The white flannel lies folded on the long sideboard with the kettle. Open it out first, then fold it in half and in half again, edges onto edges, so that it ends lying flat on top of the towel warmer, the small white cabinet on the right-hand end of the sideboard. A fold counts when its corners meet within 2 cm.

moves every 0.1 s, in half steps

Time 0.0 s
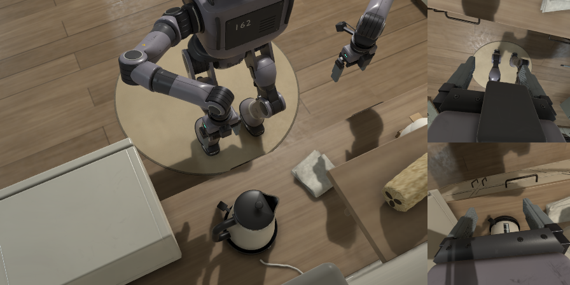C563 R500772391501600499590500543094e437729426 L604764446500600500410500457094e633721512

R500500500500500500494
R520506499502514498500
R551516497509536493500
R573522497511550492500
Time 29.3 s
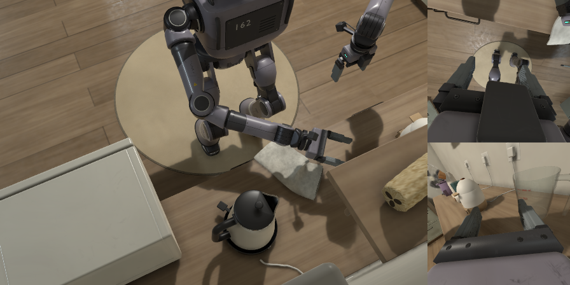C563 R605791387596505471471508405076e484778424 L604764446500600500410500457094e633721512

R466478523502528456500e479506495
R445478530507536453500
R432482536511540451500
R425492544515542452500
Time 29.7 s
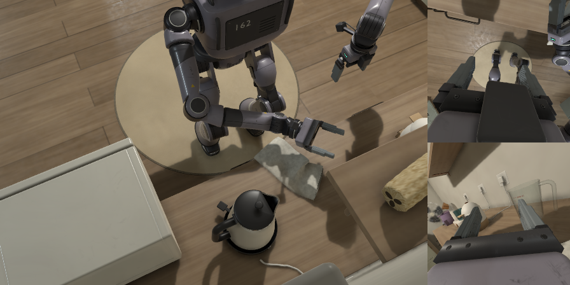C563 R595787393583477449454525415076e478784425 L604764446500600500410500457094e633722512

R427506554517540450500
R431520569520538448500
R434528577522538449500
R433532581524538449500e533574578
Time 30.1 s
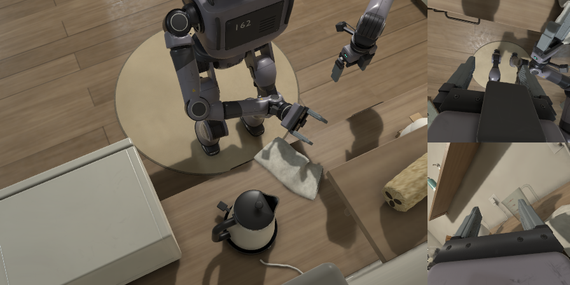C563 R580791407554463425447554435076e479802437 L604764446500600500410500457094e633722512

R430530579521540451500
R424532580521540455500
R416530575521542457500
R417528569523542457500
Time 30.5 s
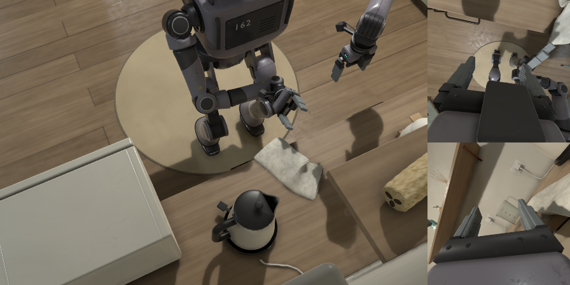C563 R564798423518464408454579460076e485814453 L604764446500600500410500457094e633721512

R426532562523542457500
R450552535527530455500
R480576501531512454500e512514544
R497578479528502462500e507504519
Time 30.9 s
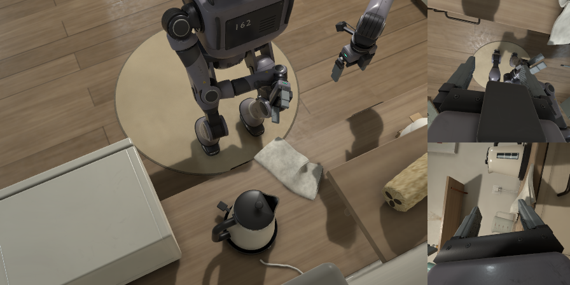C563 R554809431491482402477596485076e489820467 L604764446500600500410500457094e633721512

R502546484515500478500e505500505
R503514494
hold
hold
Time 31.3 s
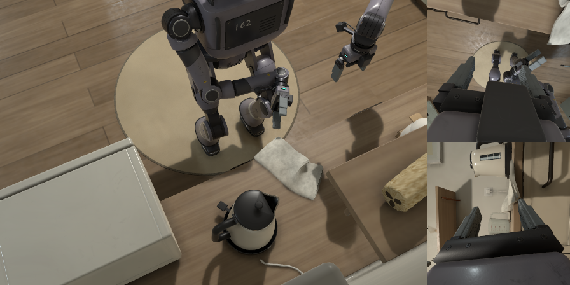C563 R554815429489490401487599491076e489820467 L604764446500600500410500457094e633721512

R499516482505498491500e490508513
R497534463513496484500e482516526
R495540453513496482500e478516523
R495534451510496485500e483508506
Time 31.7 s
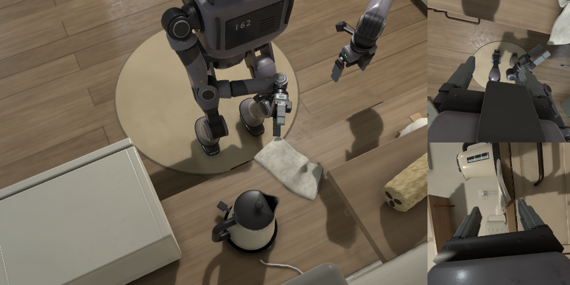C563 R553821421491498400497600498076e486822471 L604764446500600500410500457094e633721512

R495520449507496491500
R495506449503498496500
R497500451
R497500451500500500494
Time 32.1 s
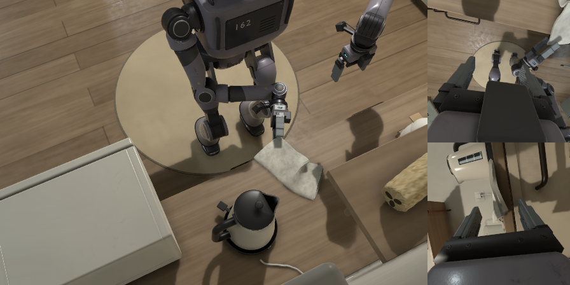C563 R553823411492500400500600500076e484821467 L604764446500600500410500457094e633721512

R498500469
hold
hold
hold
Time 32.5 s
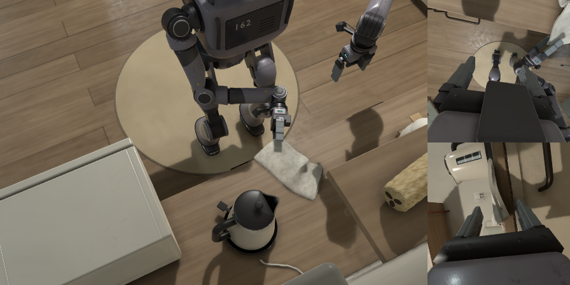C563 R552823408492500400500600500070e484821466 L604764446500600500410500457094e633721512

R500500500500500500494
hold
R500500500500500500494
hold
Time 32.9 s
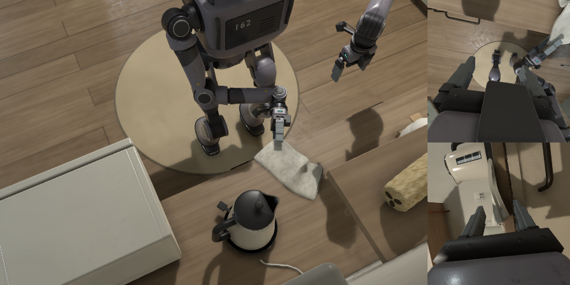C563 R552823408492500400500600500058e484821466 L604764446500600500410500457094e633721512

R500500500500500500494
hold
R500500500500500500494
hold
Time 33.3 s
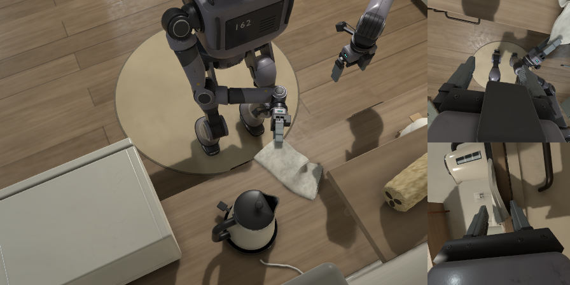C563 R552823408492500400500600500046e484821466 L604764446500600500410500457094e633721512

R500500500500500500494
hold
R500500500500500500494
hold
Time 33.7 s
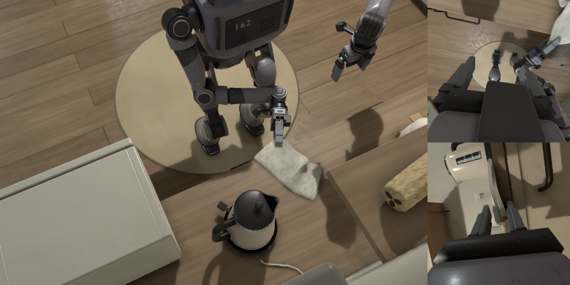C563 R552823408492500400500600500034e484821466 L604764446500600500410500457094e633721512

R500500500500500500494
hold
R500500500500500500494
hold
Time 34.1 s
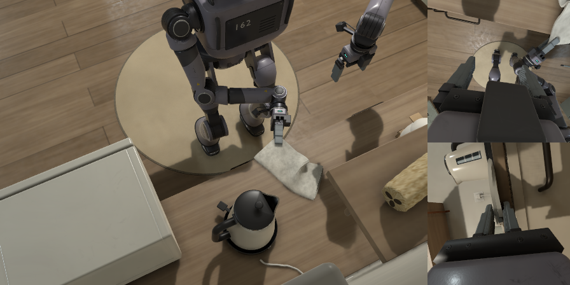C563 R552823408492500400500600500022e484821466 L604764446500600500410500457094e633721512

R500500500500500500494
hold
R500500500500500500494
hold
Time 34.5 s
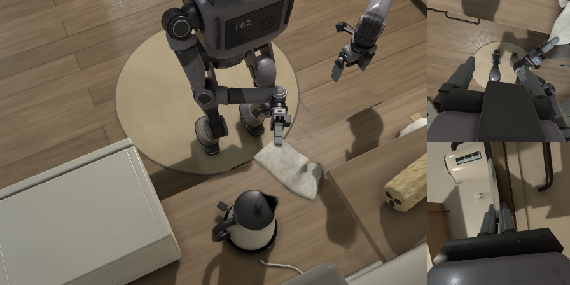C563 R552823408492500400500600500011e484821466 L604764446500600500410500457094e633721512

R500500500500500500497
hold
R500500500500500500497
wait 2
R500496500 L500496500
R500486500e500484500 L500484500e500484500
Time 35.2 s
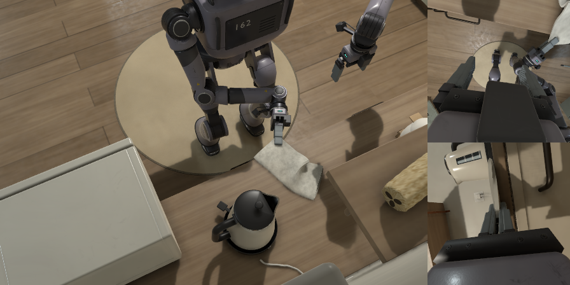C563 R552822408492500400500600500009e484821466 L604764446500600500410500457094e633721512

R500470500e500466500 L500468500e500466500
R500454500e500456500 L500454500e500454500
R500446500e500456498 L500446500e498452500
R500448500e500456498 L500448500e498454500
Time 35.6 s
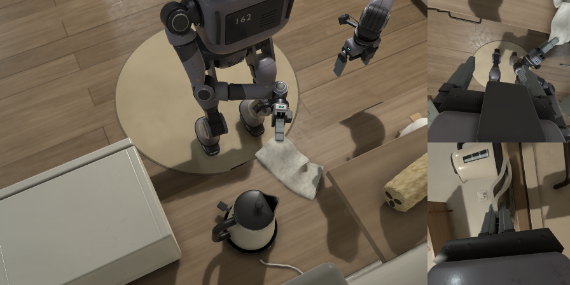C563 R552814408492500400500600500009e484813465 L604755446500600500410500457094e633713512

R500452500e500456500 L500454500e500456500
R500456500e500456500 L500458500e500458500
R500458500e500456500 L500458500e500456500
R500458500e500456500 L500458500e500456500
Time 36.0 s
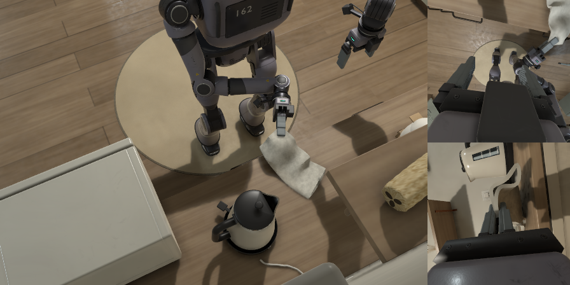C563 R552804408492500400500600500009e484804465 L604746446500600500410500457094e633704512

R500466500e500456502 L500464500e502458500
R500478502e502466502 L500478500e504470501
R500494502e502486502
hold
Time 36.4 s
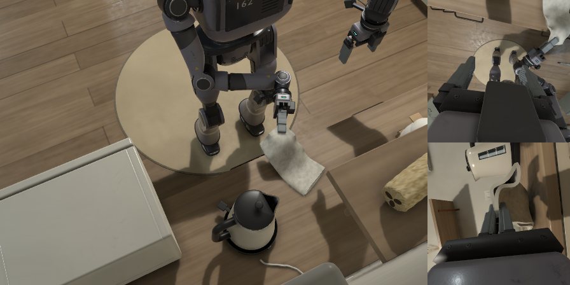C563 R552799408492500400500600500009e484797466 L604741446500600500410500457094e633697512

L500500500
hold
hold
hold
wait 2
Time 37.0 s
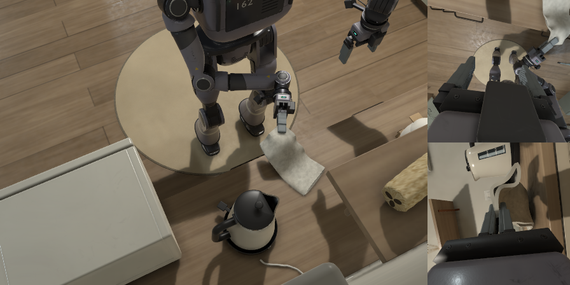C563 R552799408492500400500600500009e484797466 L604741446500600500410500457094e633698512

Re502494486
Re502484462
Re504474446
Re508468443
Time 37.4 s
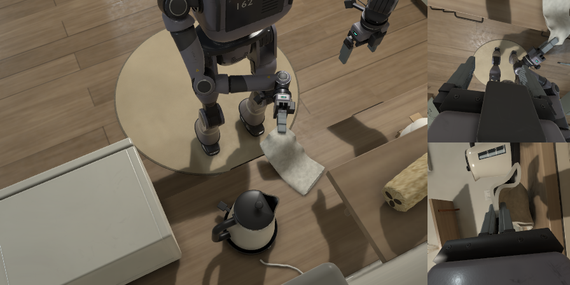C563 R552799408492500400500600500009e484794459 L604741446500600500410500457094e633698512

Re510464445
Re513462449
Re517458452
R499496496504500503500e515456454
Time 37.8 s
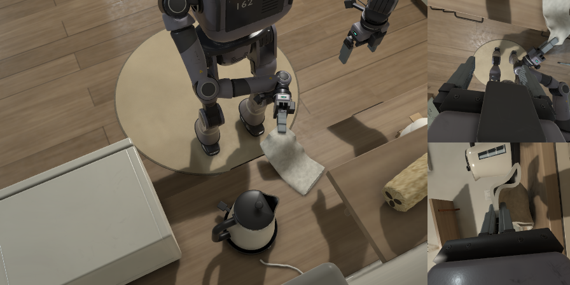C563 R552799408492500400500600500009e487786448 L604741446500600500410500457094e633698512

R501472490522494513500e495458451
R504446488545486523500e480458446
R506430487556482529500
R504430486554480528500
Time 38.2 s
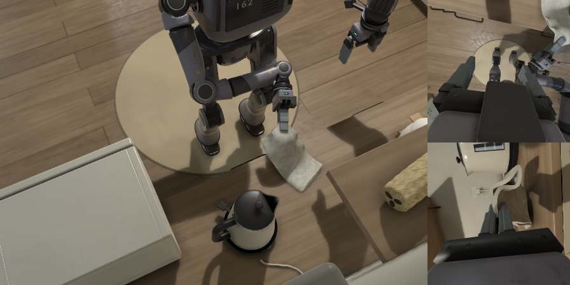C563 R553790406499526403486596526009e484777438 L604741446500600500410500457094e633698512

R502432484554480528500
R500434484552482528500
R500446488543484524500e512450473
R499462494532488519500e503414454
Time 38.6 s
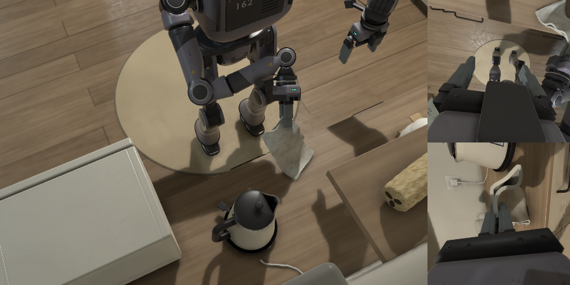C563 R553776403503559419464576554009e485767431 L604741446500600500410500457094e633698512

R493470493524492518500e497408453
R489472490522494517500e498428469
R490464488531490525500e501430478
R484450484539486534500e503400476
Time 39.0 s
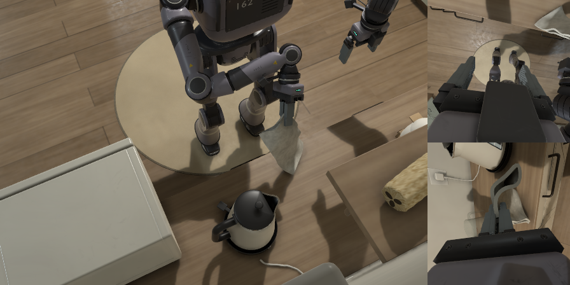C563 R552770401499573431450559563009e485750423 L604741446500600500410500457094e633698512

R476440482545482539500e503386480
R470438481547480541500e504384488
R460440482547482541497e498386500
R450440481543482539500e497394506
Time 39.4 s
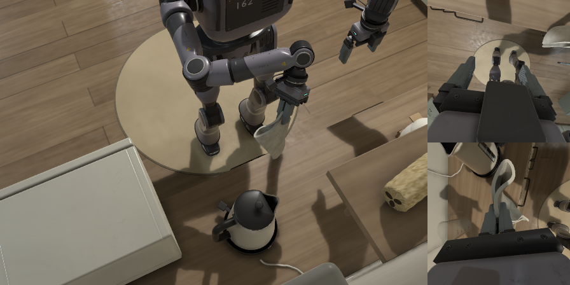C563 R545757397482588457429519568009e485726421 L604741446500600500410500457094e633698512

R432442480528488526500e467408503
R414444477506494511500e423416499
R398454477494498501500e395428499
R396460477490498497500e388436508
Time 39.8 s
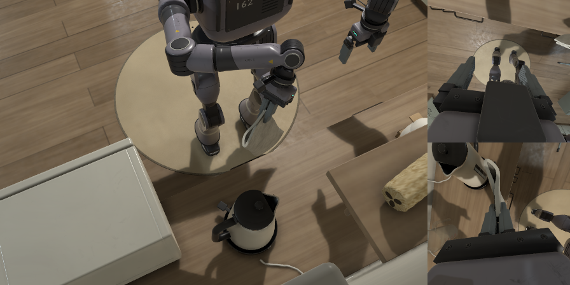C563 R528746393474589463424505565009e472709421 L604741446500600500410500457094e633698512

R394462478490498497500e386438518
R394464480490498499500e391448526
R391466484492502499500e396458533
R391470486494506499500e402476534
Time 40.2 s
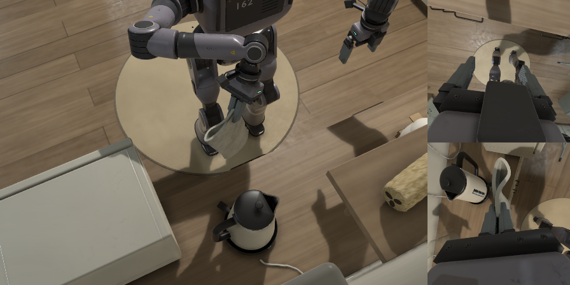C563 R506738389476587457424511564009e448698426 L604741446500600500410500457094e633698512

R390472490496510501500e410494531
R387476496497514504500e418498532
R387478500499518504500e424498535
R385480501502520502500e426508536
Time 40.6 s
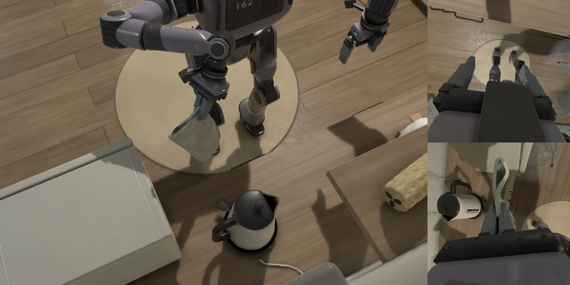C563 R482733387471586457430512570009e430696434 L604740446500600500410500457094e633698512

R387482502502520502500e431522532
R385482501499520504500e437528531
R385480501499518504500e441530532
R387480502501518504500e447530533
